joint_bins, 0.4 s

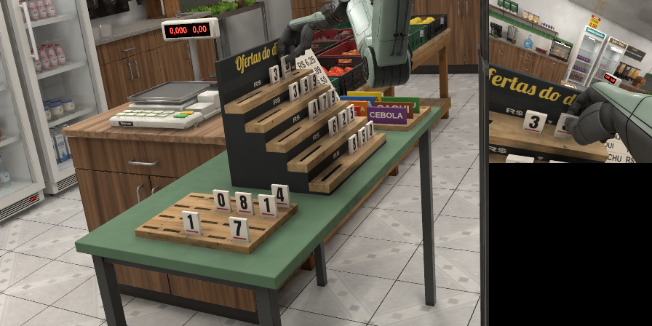R joints 73 22 98 46 -84 -27, 431 -494 1063, 40 12 -91, 82 -49 30, 0, tips 24 65 141, 28 87 150, 7 40 110, -13 46 71. Torso joints 739. Base. Camera 19 1319 1391, 30 -90 -32, -95 -27 -13

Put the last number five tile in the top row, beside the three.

128 128 127 128 129 127 0 128 128 128 128 128 128 128 128 128 128 128 128 128 128 128 128
